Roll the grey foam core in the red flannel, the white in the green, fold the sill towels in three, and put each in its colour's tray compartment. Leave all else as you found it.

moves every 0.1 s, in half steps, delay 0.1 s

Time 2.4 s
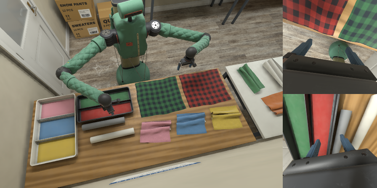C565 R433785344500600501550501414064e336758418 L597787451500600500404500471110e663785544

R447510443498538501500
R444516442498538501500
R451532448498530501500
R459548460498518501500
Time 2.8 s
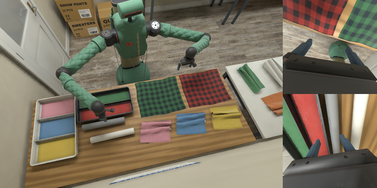C565 R423788332501600501525500403064e335759419 L597787451500600500404500471110e663785544

R472552473498508501500
R482542484
R492524493
R497508499
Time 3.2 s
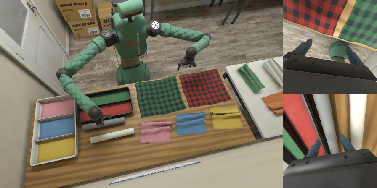C565 R417798326500600500520500402064e334763419 L597787451500600500404500471110e663785544

hold
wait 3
R500494504
Re510494493
hold
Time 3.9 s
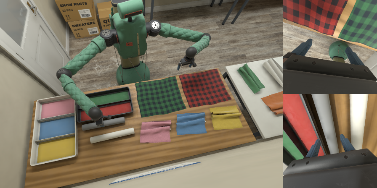C565 R417799326500600500520500402064e334764419 L597787451500600500404500471110e663785544

hold
hold
R498498501500500500495
R498506501
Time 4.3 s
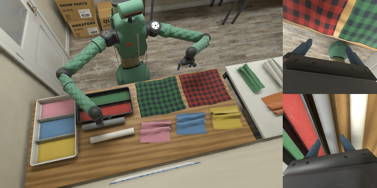C565 R417799326500600500520500402064e334763419 L597787451500600500404500471110e663785544

R496514500
R496528500
R493536499502500499500
R496534500
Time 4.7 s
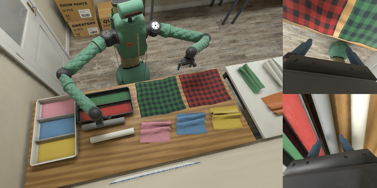C565 R417803326500600500520500402059e333765419 L597787451500600500404500471110e663785544

R496522500
R498510501
hold
hold
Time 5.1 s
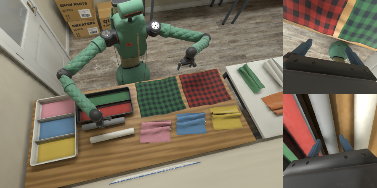C565 R416808326500600501520501402059e333766420 L597787451500600500404500471110e663785544

hold
R501500502
R500502500
R500506500
R501508502
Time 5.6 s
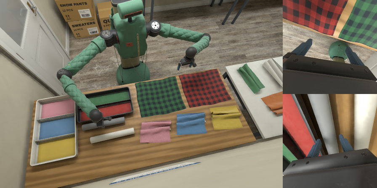C565 R416808325500600501520501402059e333766420 L597787451500600500404500471110e663785544

R501510502
R501508502
R501508502
R501510502
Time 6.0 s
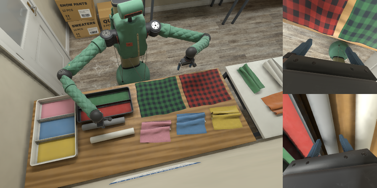C565 R417811325500600501520501402059e333768419 L597787451500600500404500471110e663785544

R501510502
R501510502498500501500
R501508502
R501508502
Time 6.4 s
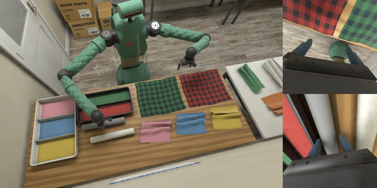C565 R417813325500600500520500402059e333768419 L597787451500600500404500471110e663785544

R501510502
R501510502
R501506502
R499502503
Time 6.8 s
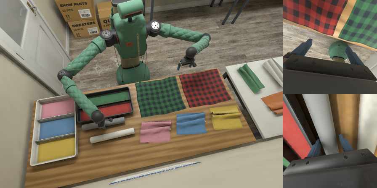C565 R417816325500600500520500402059e333769419 L597787451500600500404500471110e663785544

R499500503
hold
hold
R500496500499500498496
hold
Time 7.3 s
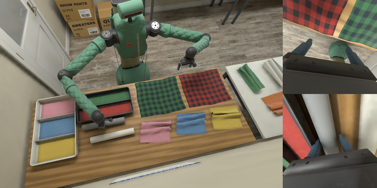C565 R417817325500600500520500402059e333770420 L597787451500600500404500471110e663785544

hold
R499498503500500500496
hold
R499498503500500500496
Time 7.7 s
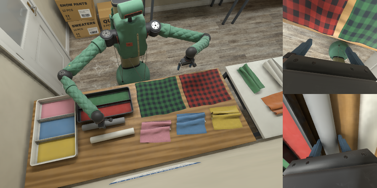C565 R417817325501600500520500402052e333770420 L597787451500600500404500471110e663785544

hold
R501496502500500500496
hold
R499496503500500500496
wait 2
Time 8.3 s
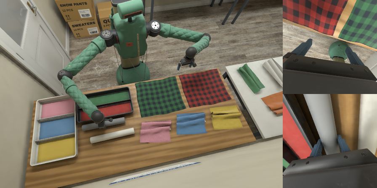C565 R417816325501600500520500402048e333770420 L597787451500600500404500471110e663785544

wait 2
R500490500e512494492 L499490503e498500490
R500480500e512484492 L499480503e498490490
R501468502e512472492 L499470503e498478490
R499462503e512466492 L499462503e498470490
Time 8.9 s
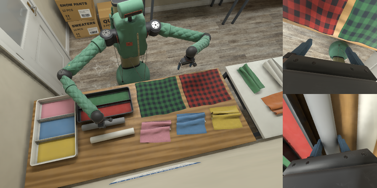C565 R417814325501600500520500402048e333768420 L597784451500600500404500471110e663784544

R499450503e512460492 L499452503e498462490
R499442503e512454492 L500442500e499454487
R499442503e512456492 L501442502e498458486
R499448503e512460492 L499450503e498464486
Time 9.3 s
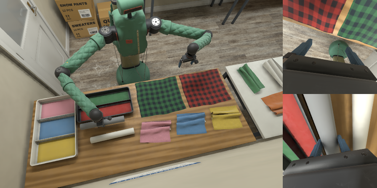C565 R417804325501600500520500402048e333759420 L597775451500600500404500471110e663775544

R501458502e513466490 L498458501e497468488
R501458502e513464490 L499458503e498466490
R498456501e512462492 L501454502e498462490
R499454503e512462492 L499456503e498464490
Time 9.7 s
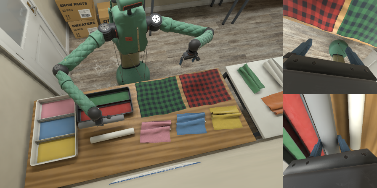C565 R417795325501600500520500402048e333750420 L597766451500600500404500471110e663767543

R499456503e512462492 L499456503e498462490
R501454502e513460490 L499456503e498462490
R498452501e514460491 L501454502e497462488
R499450503e512458492 L499452503e497462488
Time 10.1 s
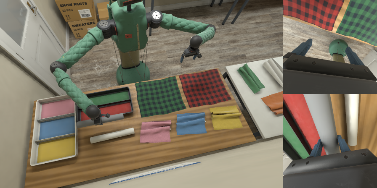C565 R417787325501600500520500402048e333742420 L597757451500600500404500471110e663758543

R499450503e512456492 L499450503e498458490
R499448503e513454490 L499448503e498456490
R499452503e513458490 L499452503e498458490
R501448502e513456490 L498450501e497458488
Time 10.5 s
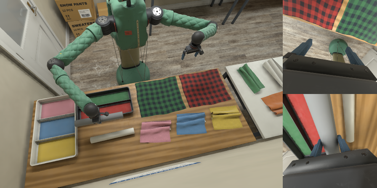C565 R417776325501600500520500402048e333729420 L597746451500600500404500471110e663746544

R501450502e513456490 L499450503e497458488
R499446503e513454490 L501448502e497456488
R499448503e513456490 L501448502e497458488
R499450503e513456490 L499452503e497458488
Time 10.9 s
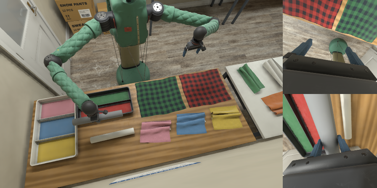C565 R417767325501600500520500402048e333722420 L597738451500600500404500471110e663738544

R501456502e513456490 L499456503e498458492
R499468503e513466490 L499468503e497466495
R499478503e513480490 L499478503e498482490
Le497496488
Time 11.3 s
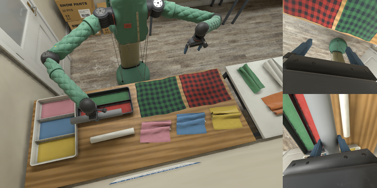C565 R417760325501600500520500402048e333713420 L597730451500600500404500471110e663729544

hold
hold
hold
R499494503
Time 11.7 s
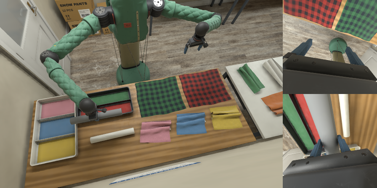C565 R417759325501600500520500402048e332711420 L597730451500600500404500471110e663728544

hold
B501504500
B502510499
B504517498
